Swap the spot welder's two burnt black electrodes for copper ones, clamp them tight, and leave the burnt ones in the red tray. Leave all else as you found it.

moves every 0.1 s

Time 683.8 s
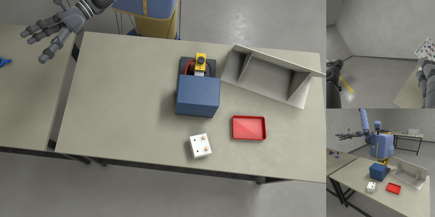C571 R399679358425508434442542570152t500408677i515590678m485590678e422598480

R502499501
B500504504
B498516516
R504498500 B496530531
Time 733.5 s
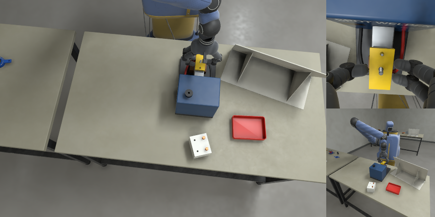C571 R540765392500600500401500511044t500466659i515533661m485533660e438638404

Rt500504500i500494500m500495500
Rt500503500i500499500m500499500
Rt500505499i500498499m500499499
Rt500507497i500497498m500497498
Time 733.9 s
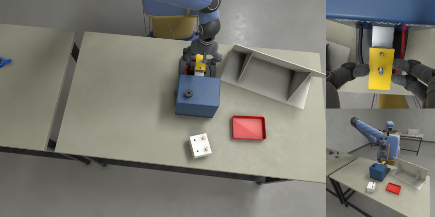C571 R540765392500600500401500511041t500468659i515531661m485531660e438638404

Rt500507497i500495498m500496498
hold
hold
R501495501
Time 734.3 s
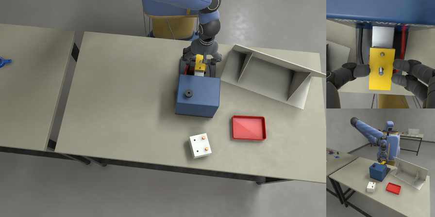C571 R540765392500600500401500511040t500469658i515531660m485531660e438638404

R501491501
R501487501
R501484501
R501482501
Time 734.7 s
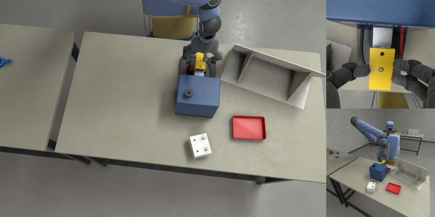C571 R540761392500600500401500511040t500469658i515531660m485531660e437636406

R501482500
R502484496
R504485490
R506488480e505497502
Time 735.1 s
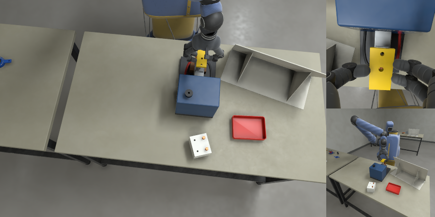C571 R541754390500600500401500511040t500469658i515531660m485531660e437633409

R507492470500501500500e509499499
R509495461e513503494
R511497455e517505491
R511500455e520507491
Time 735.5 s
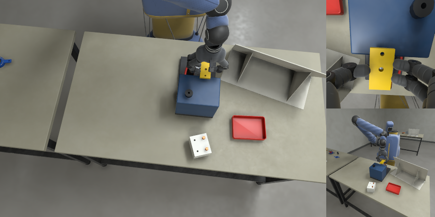C571 R544752373500600501401500511040t500469658i515531660m485531660e442633407

R510501459e519507491
R508502469
R506504478
R503506489
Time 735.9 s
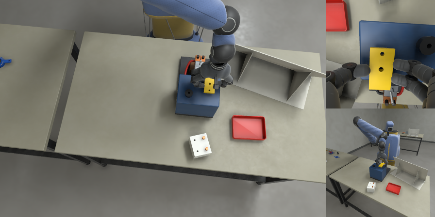C571 R547753359500600501401500512040t500469658i515531660m485531660e449636404

R502506496
R502505500
R502504501t500504499i500496499
Rt500501500i500499500m500499500
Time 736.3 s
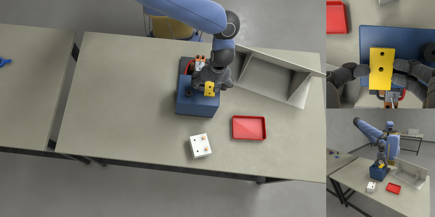C571 R547756357500600500401500511040t500469658i515531660m485531660e450638402

R501500501t500499500i500501500m500501500
Rt500498500i500502500m500502500
Rt500497500i500503501m500504502
Rt500497500i500503501
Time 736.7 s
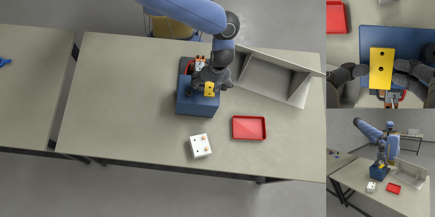C571 R547756357500600500401500511044t500467659i515533661m485534660e450638402

Rt500497501m500502501
hold
hold
hold
R500493504500498500500
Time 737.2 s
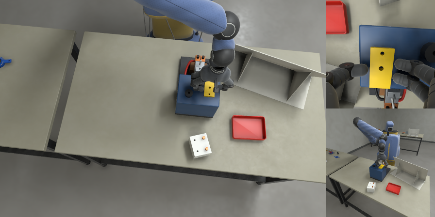C571 R547756357500600500401500511049t500464660i515535662m485535661e450638402

R499486508500496500500t500503499i500496499m500496499
R497483517500493500500t500511499i500488499m500488499
R496485525500490500500
R493490532500486500500t500512499i500489499m500489499
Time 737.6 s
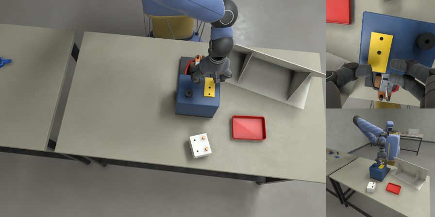C571 R546750365501600500400501499029t500474659i515525661m485525661e446633407

R492494538500483500500t500500499i500499499m500499499e486488514
R491498541500481501500t500501499i500499499m500499499
R491500542500481501500t500500501i500496500m500496500
R491504542501481500500t500503500
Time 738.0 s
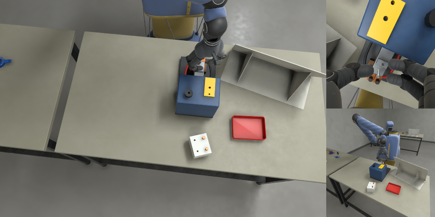C571 R541750382500600499404500471023t500476659i515522660m485521660e440628413

R492507541501481500500t500504500
R492510539501482500500t500502499i500499499m500499499
R493510535501483501500t500502500i500499500m500499500e492498504
R495508528501487501500t500500499i500498500m500499500e494498504
